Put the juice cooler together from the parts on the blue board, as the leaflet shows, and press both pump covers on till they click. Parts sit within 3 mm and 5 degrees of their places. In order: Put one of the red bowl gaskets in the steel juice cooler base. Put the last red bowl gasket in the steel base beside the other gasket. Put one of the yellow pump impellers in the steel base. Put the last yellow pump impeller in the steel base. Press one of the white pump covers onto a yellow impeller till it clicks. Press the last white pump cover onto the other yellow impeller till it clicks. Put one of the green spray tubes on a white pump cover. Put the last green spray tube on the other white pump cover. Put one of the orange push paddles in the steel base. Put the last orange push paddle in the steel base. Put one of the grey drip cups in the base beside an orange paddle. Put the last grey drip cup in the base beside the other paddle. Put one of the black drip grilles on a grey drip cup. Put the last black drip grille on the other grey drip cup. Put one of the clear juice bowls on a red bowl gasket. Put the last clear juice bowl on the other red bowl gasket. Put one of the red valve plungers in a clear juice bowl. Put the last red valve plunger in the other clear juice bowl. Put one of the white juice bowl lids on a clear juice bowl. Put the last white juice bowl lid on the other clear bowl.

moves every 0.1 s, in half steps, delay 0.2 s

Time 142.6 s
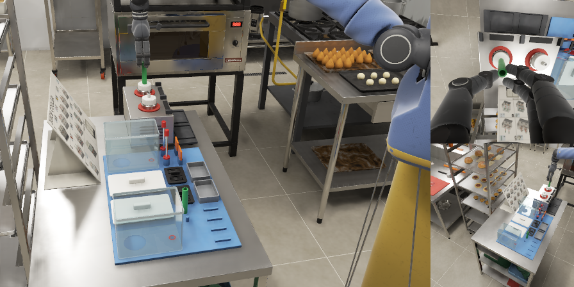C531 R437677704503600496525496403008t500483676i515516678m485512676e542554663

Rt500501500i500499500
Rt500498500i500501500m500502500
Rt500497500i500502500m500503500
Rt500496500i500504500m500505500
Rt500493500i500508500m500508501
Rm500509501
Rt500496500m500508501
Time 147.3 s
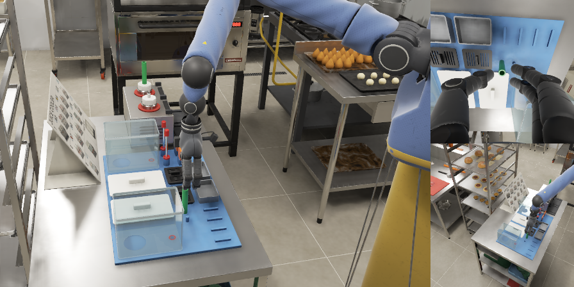C531 R492714554499600498525498403033t500472676i515527678m485527678e524573645

R501514499t500504500i500497500m500496500
R500532500503498500500t500502500i500498500m500499500
R500536500t500502500i500497500m500498500
R503528500500500500500t500501500
R503514500t500504499i500496499m500497499
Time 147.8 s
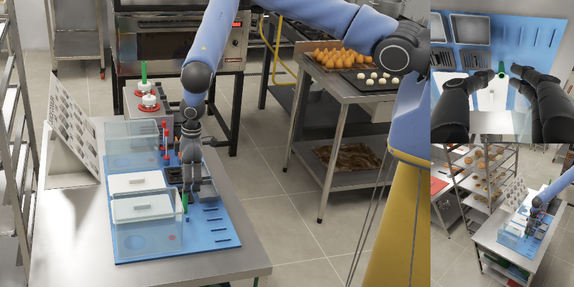C531 R492719554499600499526499403029t500474676i515525678m485525678e522577644

Rt500501500i500499500m500500501
Rt500503499i500497499m500498499
R504496501t500500501i500499500m500501500
Rt500503499i500497499m500498499
Rt500503501i500496501m500494501
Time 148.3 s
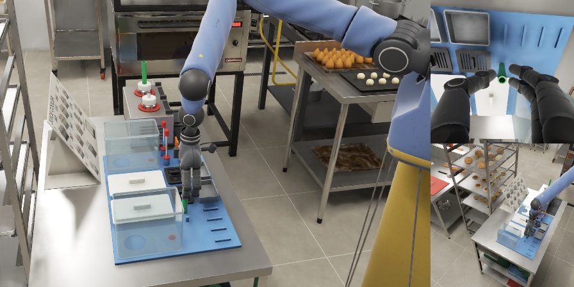C531 R492722554499600498525499403023t500477676i515522677m485524677e522579644

Rt500504501m500490501
Rt500503501i500496501m500497501
Rt500505500i500495500m500495500
Rt500503499i500497499m500498499
Rt500505498i500496498m500494498
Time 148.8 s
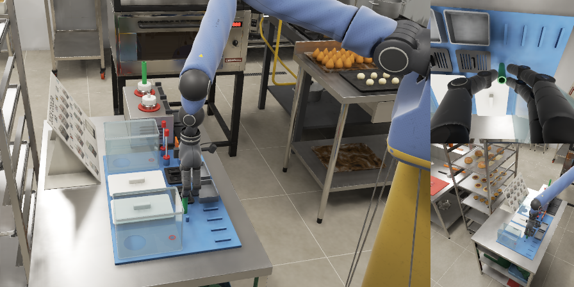C531 R492723554499600498525499403014t500481677i515517678m485517678e522579644

Rt500507497i500495498m500493497
hold
Rm500493498
hold
Rt500506498
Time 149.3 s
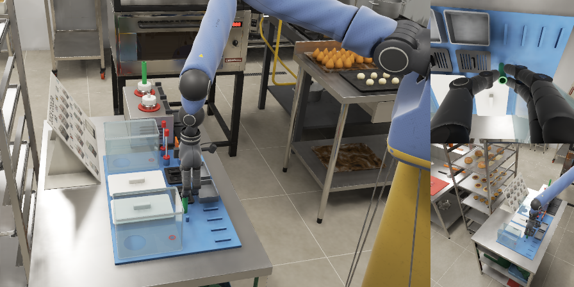C531 R492723554499600498525499403007t500484676i515510676m485517678e522579644

R503492500i500499500
R503476500
R503456503m500491497e508466500
R500438514e517434497
R494428528e525426509
R486432545e531438523
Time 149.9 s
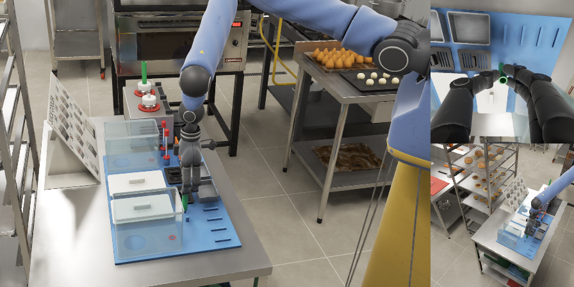C531 R492717554499600498525498403006t500485676i515510676m485517678e524571644

R480442559e534444529
R474448573e538440527
R471448582
R470448586
R470448589
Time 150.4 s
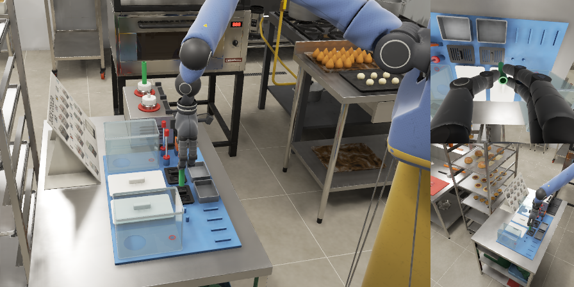C531 R486701570499600498526498403006t500485676i515509676m485517678e535552652

R470450589
R470450589
R470448589
R471448587
R470446589
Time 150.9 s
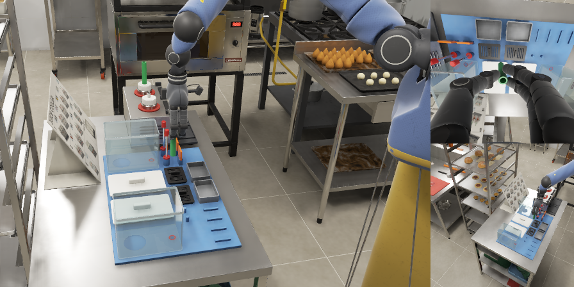C531 R477688594499600498526498403006t500485676i515509676m485517678e548538659

R470444589e530468507
R468444587e525470503
R471446587e521478502
R471448587e517484503
R470450589e511488500
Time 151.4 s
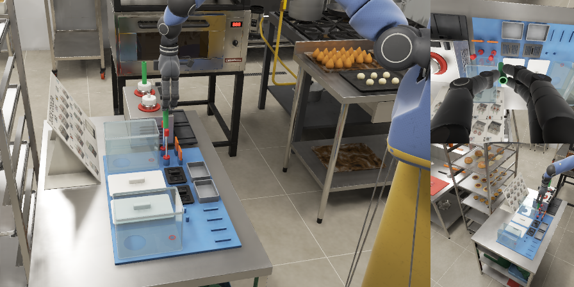C531 R469674618499600498526498403006t500485676i515509676m485517678e559528662

R468454590e504492499
R468460593e500498497
R467466595e494504497
R467474597e487512496
R467484600e480518497
